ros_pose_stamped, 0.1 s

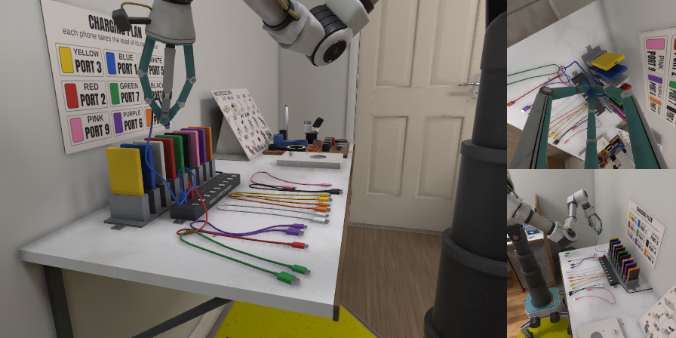R 563 19 230, 33 -27 -90, 45 -79 40, 0, tips 0 -11 198, 3 3 200, -4 2 199. Base. Camera 214 562 286, 30 -92 -25, -95 -30 -2
pose: {position: {x: 0.5634, y: 0.0191, z: 0.2300}, orientation: {x: 0.939, y: 0.266, z: 0.127, w: 0.178}}
gripper: {position: 0.0000}
thumb: {thumb_x: 0.0000, thumb_y: -0.0110, thumb_z: 0.1979}
index: {index_x: 0.0029, index_y: 0.0028, index_z: 0.1998}
middle: {middle_x: -0.0035, middle_y: 0.0022, middle_z: 0.1995}
base: {forward: 0.0000, left: 0.0000, turn_left: 0.000}

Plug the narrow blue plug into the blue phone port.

pose: {position: {x: 0.6036, y: 0.0037, z: 0.2329}, orientation: {x: 0.961, y: 0.180, z: 0.119, w: 0.172}}
gripper: {position: 0.0636}
thumb: {thumb_x: 0.0000, thumb_y: 0.0225, thumb_z: 0.1824}
index: {index_x: -0.0406, index_y: -0.0237, index_z: 0.1698}
middle: {middle_x: 0.0400, middle_y: -0.0233, middle_z: 0.1700}
